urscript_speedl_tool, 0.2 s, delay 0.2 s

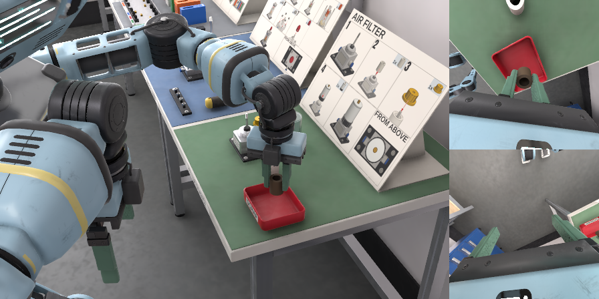R -170 511 520, 0 100 0, 1 0 100, 110. L 77 698 868, 1 100 1, 94 -1 -35, 29. Base. Camera 774, -3 57 82, 100 5 0

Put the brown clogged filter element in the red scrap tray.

speedl(in_tool([0.000, 0.000, 0.000, 0.00, 0.00, 0.00]), a=5) # right
rq_move(0) # right
speedl(in_tool([-0.014, -0.011, 0.106, 0.00, 0.00, 0.00]), a=5) # left
rq_move(202) # left
set_base([0.000, 0.000, 0.00])
